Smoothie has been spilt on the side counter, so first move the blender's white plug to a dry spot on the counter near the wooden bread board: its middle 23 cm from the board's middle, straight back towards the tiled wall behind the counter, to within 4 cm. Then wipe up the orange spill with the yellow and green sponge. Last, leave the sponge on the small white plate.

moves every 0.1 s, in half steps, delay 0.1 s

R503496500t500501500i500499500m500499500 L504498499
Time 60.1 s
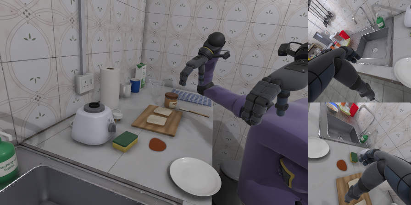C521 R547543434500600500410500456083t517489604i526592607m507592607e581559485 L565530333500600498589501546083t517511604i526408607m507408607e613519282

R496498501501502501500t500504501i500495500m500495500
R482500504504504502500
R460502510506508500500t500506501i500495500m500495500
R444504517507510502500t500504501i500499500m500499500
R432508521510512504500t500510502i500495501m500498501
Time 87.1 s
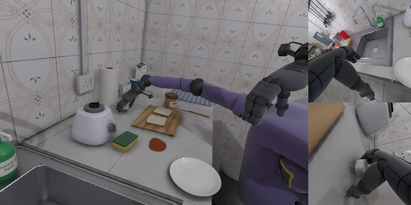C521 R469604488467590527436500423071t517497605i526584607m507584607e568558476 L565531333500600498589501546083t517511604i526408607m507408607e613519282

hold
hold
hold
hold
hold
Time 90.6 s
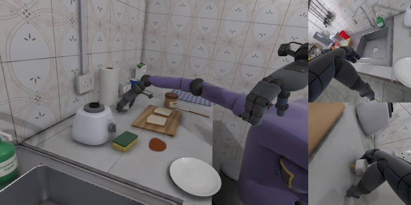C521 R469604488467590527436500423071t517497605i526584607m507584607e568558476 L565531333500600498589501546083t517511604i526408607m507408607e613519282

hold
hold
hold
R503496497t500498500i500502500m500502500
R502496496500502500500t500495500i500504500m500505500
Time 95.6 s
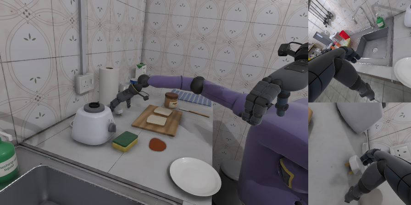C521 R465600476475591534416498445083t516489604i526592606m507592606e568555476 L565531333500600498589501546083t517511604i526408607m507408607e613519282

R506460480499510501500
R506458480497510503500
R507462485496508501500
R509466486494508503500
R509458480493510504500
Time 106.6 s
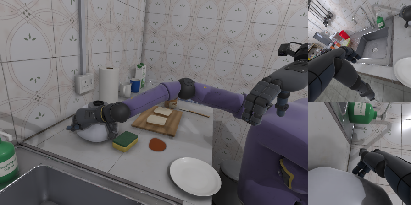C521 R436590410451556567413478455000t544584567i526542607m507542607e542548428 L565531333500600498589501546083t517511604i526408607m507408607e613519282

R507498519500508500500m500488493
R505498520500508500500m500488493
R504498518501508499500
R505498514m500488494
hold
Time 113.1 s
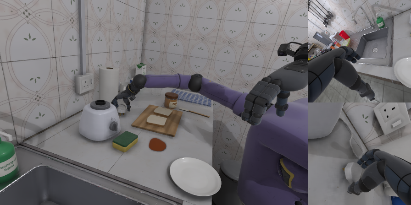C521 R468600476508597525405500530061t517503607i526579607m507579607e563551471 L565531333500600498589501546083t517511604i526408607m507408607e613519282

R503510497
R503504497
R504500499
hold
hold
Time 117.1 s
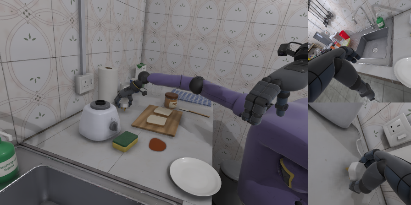C521 R467600487492597524405499470041t517510606i526566606m507566606e567555475 L565531333500600498589501546083t517511604i526408607m507408607e613519282

R500500511500480500500
R501500513500482500500
R501500507500486500500
R501498504501490501500
hold
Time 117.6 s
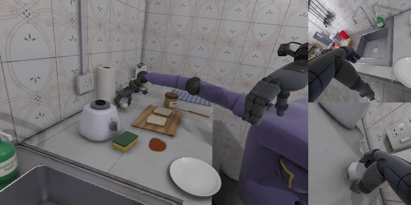C521 R466601490488597522411499455041t516510606i526566606m507566606e562555470 L565531333500600498589501546083t517511604i526408607m507408607e613519282

hold
hold
hold
hold
Rt503522497
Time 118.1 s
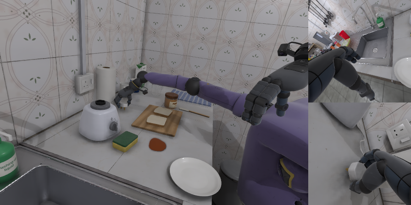C521 R466601490487597523411499454041t516510606i526566606m507566606e561555470 L565531333500600498589501546083t517511604i526408607m507408607e613519282

R507494496
hold
hold
hold
R507498499
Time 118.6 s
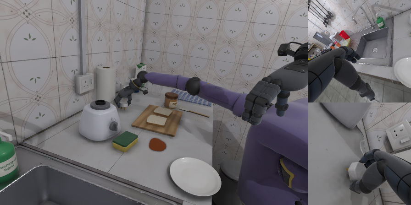C521 R466601490487597523411499454041t516510606i526566606m507566606e562555470 L565531333500600498589501546083t517511604i526408607m507408607e613519282

R507500499500502500500
R509502497
R509500495499502499500
R509500495499504499500
R509500495
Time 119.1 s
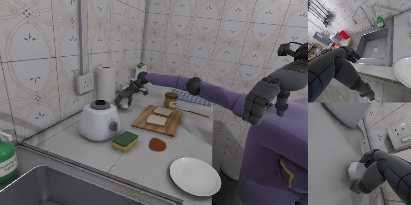C521 R467602490489597522411500455040t516510606i526566606m507566606e563555471 L565531333500600498589501546083t517511604i526408607m507408607e613519282

R509500497
R509500497500502500500
R509500497t504521496
R504496499500500500500
hold
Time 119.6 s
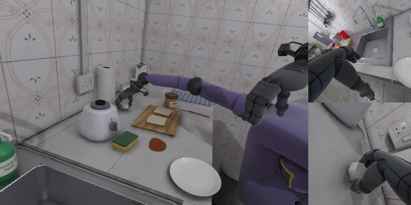C521 R468603490489597523410500457040t515510606i526566606m507566606e564556473 L565530333500600498589501546083t517511604i526408607m507408607e613519282

hold
hold
hold
hold
Rt503519497i500488497
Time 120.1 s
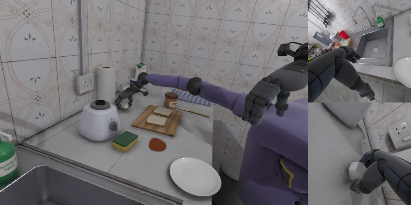C521 R467603490489597523410500456040t516510605i526566606m507566606e564556472 L565531333500600498589501546083t517511604i526408607m507408607e613519282

Rt501509499i500495499m500496499
Rt500499500i500501500m500501500
Rt500498500i500503500m500503500
Rt500497500i500503500m500503500
hold
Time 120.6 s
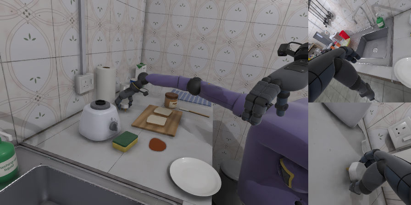C521 R467603490489597523410500457045t516508605i526568606m507568606e564556472 L565531333500600498589501546083t517511604i526408607m507408607e613519282

Rt500498500i500502500m500502500
Rt501494500i500509500m500509500
Rt501495500
Ri500506500m500506500
Rt500499500
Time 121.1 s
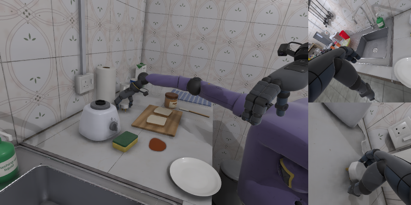C521 R468603490489597523410500457060t517502605i526577606m507577606e564556472 L565531333500600498589501546083t517511604i526408607m507408607e613519282

hold
hold
Rt500501500
hold
hold
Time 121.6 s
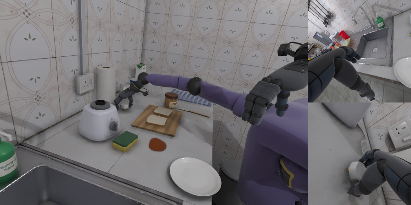C521 R468603490489597523410500457060t517502605i526578607m507578607e564556472 L565531333500600498589501546083t517511604i526408607m507408607e613519282

R506482497t500497500i500503500m500503500
R509468497503500500500
R509452495
R510442490t500495500i500505500m500505500
R512440483500498500500i500505500m500505500
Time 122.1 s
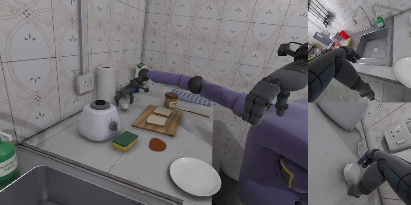C521 R468594489489597524410500456067t517498605i526581607m507581607e566553474 L565531333500600498589501546083t517511604i526408607m507408607e613519282

R515446478499496499500t500496500i500505500m500505500
R519450465496492498500t500493499i500509500m500509500
R527452453496490498500i500507500m500507500
R535458441496488498500
R540462432496486496500
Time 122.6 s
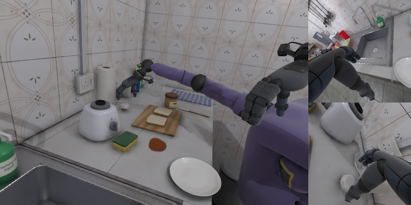C521 R473583480489597521413500451083t517490604i526591607m507591607e569552476 L565531333500600498589501546083t517511604i526408607m507408607e613519282

R541468427496486496500
R540474426494488497500
R538482427493488496500
R534490431493486496500
R530496433494484494500
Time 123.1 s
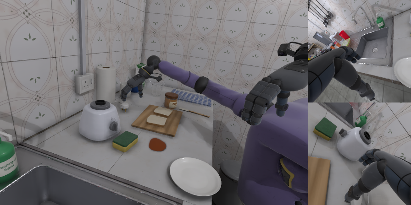C521 R483577458490598514421501439083t517489604i526591607m507591607e575555481 L565531333500600498589501546083t517511604i526408607m507408607e613519282

R526498431496484496500
R521498427496484496500
R520498425494484494500
R517496425494484494500
R517496425493482496500
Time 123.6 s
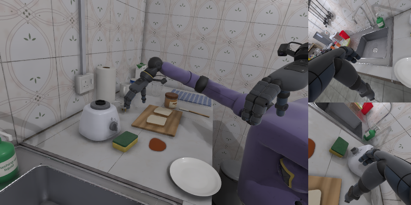C521 R489577439493599509431502428083t517489604i526592607m507592607e573553479 L565531333500600498589501546083t517511604i526408607m507408607e613519282

R516498427493482496500
R513500427496484496500e475482480
R507502429496486496500
R503506431496486496500
R496514435496486496500
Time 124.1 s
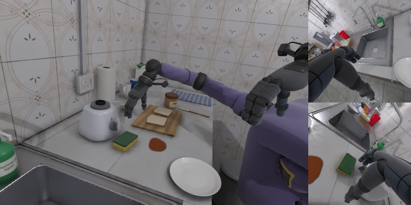C521 R491578421496600504441501419083t517489604i526592607m507592607e569549476 L565531333500600498589501546083t517511604i526408607m507408607e613519282

R492528436497486497500
R489534445497486497500
R488532453497488497500
R489526466499492499500
R493518476499496499500
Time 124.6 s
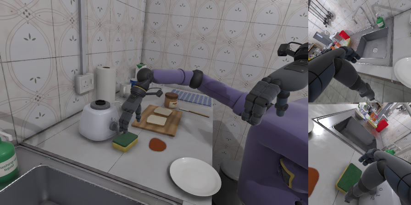C521 R488587405500600502452501412083t517489604i526592607m507592607e561545467 L565531333500600498589501546083t517511604i526408607m507408607e613519282

R499508487
hold
hold
hold
hold
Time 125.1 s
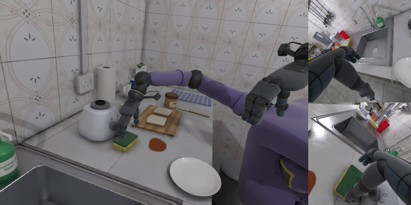C521 R487589403500600501453501412083t517489604i526592607m507592607e559545464 L565530333500600498589501546083t517511604i526408607m507408607e613519282

R503496500
R501496501
hold
hold
hold
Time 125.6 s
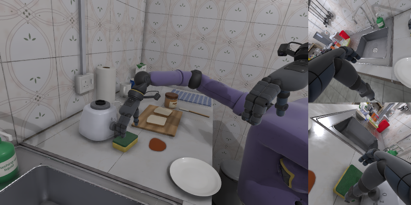C521 R486589403500600501453501412083t517489604i526592607m507592607e558545464 L565531333500600498589501546083t517511604i526408607m507408607e613519282

Rt500498499i500502499m500502499
Rt500493497i500507496m500507496
Rt500486492i500514491m500514491
Rt499483489i500518488m500517489
Rt500486489i500514489m500511492
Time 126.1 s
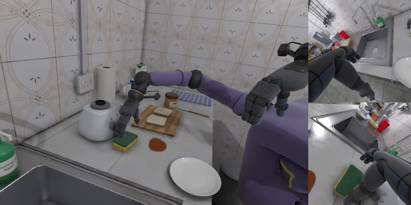C521 R486589403500600501453501412083t517480600i526602601m507602601e558545464 L565531333500600498589501546083t517511604i526408607m507408607e613519282

Rm500508493
Rt501497496
hold
hold
R503502500500498503500t500503503i500499501m500500501
